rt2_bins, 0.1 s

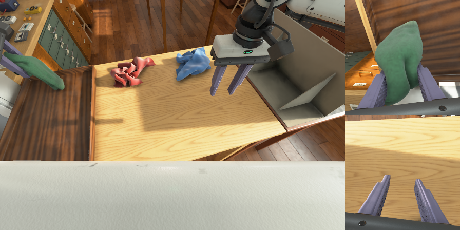R 420 -160 178, 0 0 -100, -8 100 0, 49. L 570 603 136, 20 20 -96, -95 -20 -24, 47. Base. Head 0 60. Camera 137 0 507, 50 0 -87, 0 -100 0

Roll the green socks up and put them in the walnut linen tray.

0 128 128 128 128 128 128 157 128 125 125 128 128 128 161 128 128 128 128 128
